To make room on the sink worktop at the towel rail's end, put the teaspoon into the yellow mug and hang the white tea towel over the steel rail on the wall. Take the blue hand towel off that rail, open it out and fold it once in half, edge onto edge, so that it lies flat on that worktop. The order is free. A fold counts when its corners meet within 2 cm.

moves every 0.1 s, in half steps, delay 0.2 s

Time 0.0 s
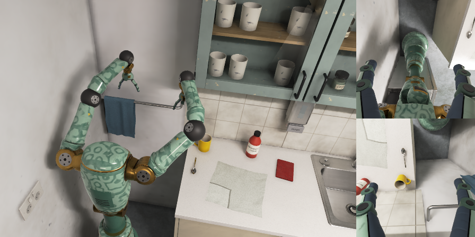C539 R518706518500600500401500517083t500451596i500549597e525688460 L448701549500600499599500483083t500550596i500451597e414685503

R496498498 L496500496
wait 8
R498500498t500501500i500499500 L498500498500500498500t500499500i500501500
R498512498t500508499i500489497 L510508503501498490500t500490500i500512500
R500528498t500512496i500488496e522524506 L527520509504494480500t500488500
R502548500t500511494i500489493e533542509 L554536519507488465500t500489500i500511500
R504564500t500510492i500488490e537550507 L580550529509484449500t500492499i500510499
R506576501t500513491i500489491e539558508 L593558535504478438500t500494500i500511500
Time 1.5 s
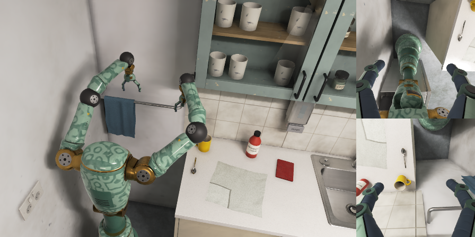C539 R518713518500600500401500517064t500462594i500536594e529693460 L456706552515599502598485488065t500538597i500462597e412685504

R506584501t500511493i500490494e538560505 L599562535498470434500t500495500i500510500
R508590503t500508496i500490497 L599564533492464431500t500495500i500505500
R510590503t500508498i500490499 L596564529486462428500t500494500i500504500
R510590505t500512498i500496498 L586560524482460428500t500501500i500507499
R511590509t500518494i500487494 L577558517478458430500t500486498i500527491
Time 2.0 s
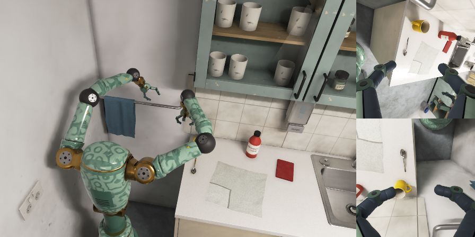C539 R521736519500600500401500517033t500477584i500521585e539708460 L485723562568572512570431516045t500530596i500473597e409693513

R517590514t500502500i500496499 L567554510472456433500t500498500i500499500
R520588518t500505498i500485493e508542519 L556552505466456437500t500497500i500498501
R522584524t500495503i500502503e506542523 L544552500461458440500t500503500i500486503
R524582528t500501500i500494499e501536528 L532552497457460442500
R525580530t500496502i500507504 L518550496451462443500t500501500
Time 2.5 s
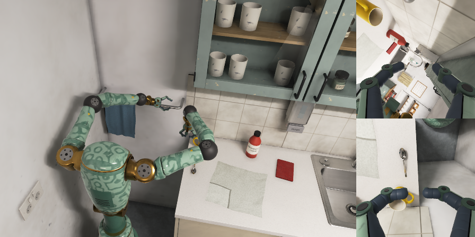C539 R528764525500600500401500517011t500487583i500509582e542719463 L505739565591524533499421561036t500525596i500478597e409713523

R527580533 L504550496447466445500
R529578535 L490548495445470445500
R529578535 L480548498445472445500
R527578533i500501501 L468548499445474441500
R527578533 L456548500447478439500
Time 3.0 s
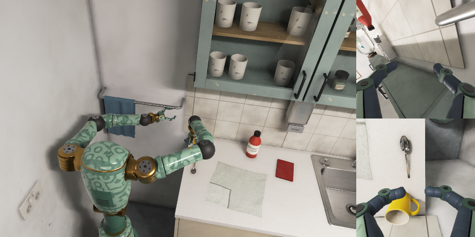C539 R535784534500600500401500517019t500484584i500515584e540726472 L504751566585502553450468581040t500526596i500475597e406750526

R522572526 L439548504450480437500
R514564519 L425550509450480435500e489616423
R511560513 L406554514452480433500
R507556509e477530532 L394554516458480434500
R506550505 L386554520463482438500
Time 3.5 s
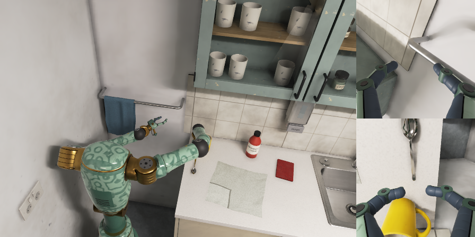C539 R541805541500600500401500516020t500484584i500515585e535736483 L486765569568486572438542567040t500526596i500475597e403784507

R504544504 L382554519471486443500
R502534502 L378552519479486448500
R500522500 L376550517482486450500
L377546511490488451500
R498500498 L377544507496488453500
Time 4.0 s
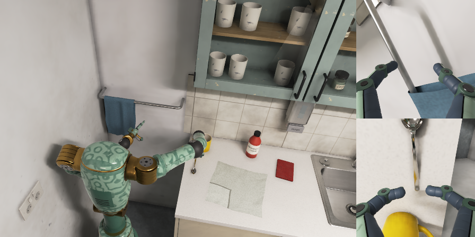C539 R543816543500600500401500517020t500484584i500515585e531743488 L453781574546476585465583543040t500526596i500475597e404798482

L377542503500486454500
L378540497502486456500
L384538491506488460500
L395532488509488465500
L423522491506490474500
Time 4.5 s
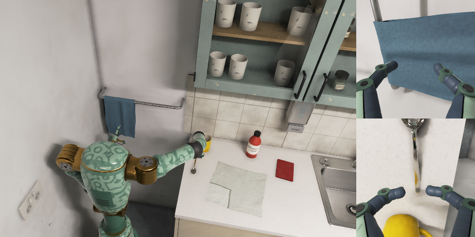C539 R543816543500600500401500517020t500484584i500515585e531743488 L420793574523461589497591541040t500526596i500475597e406800473

L452512494503492484500
L476506496503496492500
hold
hold
hold
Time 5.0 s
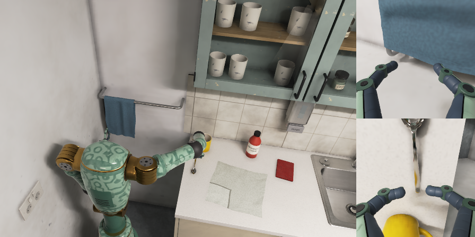C539 R543816543500600500401500517020t500484584i500515585e531743488 L408796573512455589507589544040t500526596i500475597e405800473

hold
R496496498 L498496498
R494494495 L496496498
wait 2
L498498498
hold
R496498498
R496506500
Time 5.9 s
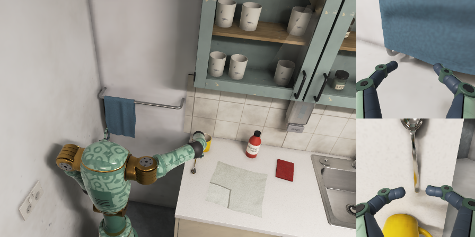C539 R543816543500600500401500517020t500484584i500515585e531743488 L408796573512455588507589544040t500526596i500475597e405800473

R496516500
R496528502
R496538502
R496536500
R498530498
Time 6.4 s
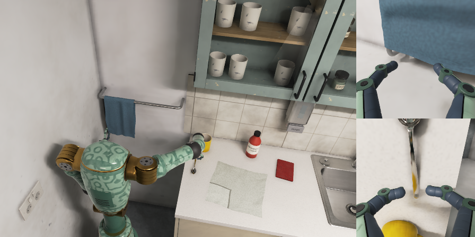C539 R542823543500600500401500516020t500484584i500515585e528748490 L408796573512455589507589544040t500526596i500475597e405800473

R498522496
R496514496
hold
hold
R498502496500498500500t500500502i500501502
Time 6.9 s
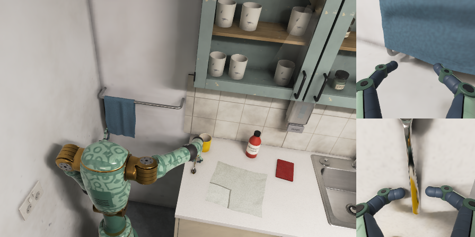C539 R542827544500600500401500517020t500484583i500514584e525752492 L408796573512455588507589544040t500526596i500475597e405800473

R498498496t500505502i500496502
Rt500505501i500496501
hold
Rt500503500i500495500
hold
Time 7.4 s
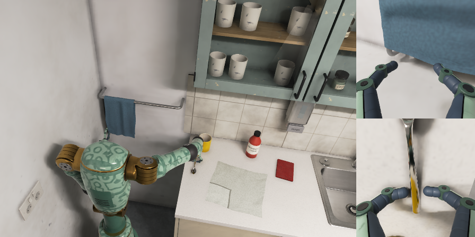C539 R543827544500600500401500516012t500489584i500512584e526752491 L408796573512455589507589544040t500526596i500475597e405800473

Rt500502501i500496501
Rt500503501i500496501
R496498498i500496501
Rt500499500i500499500
Rt500501498i500496497
hold
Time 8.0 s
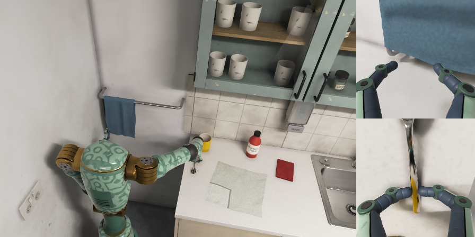C539 R542827544500600500401500516005t500491584i500507585e526752491 L408796573512455589507589544040t500526596i500475597e405800473

Rt500503499i500495498
Ri500496499
hold
hold
R496496496t500503499i500495498
R496492496t500506497i500491495
